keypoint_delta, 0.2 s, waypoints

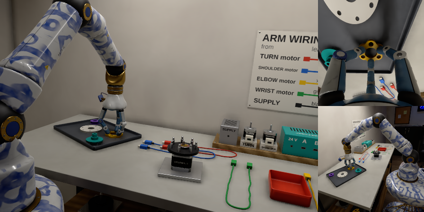R -156 322 980, 0 100 0, 95 0 31, 32, tips 0 -24 147, 20 12 147, -21 12 146. Base. Camera 346, 1 21 98, 100 -6 0

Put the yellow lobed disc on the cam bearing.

R500502499496500499504500502t500500500i500500500m500500500
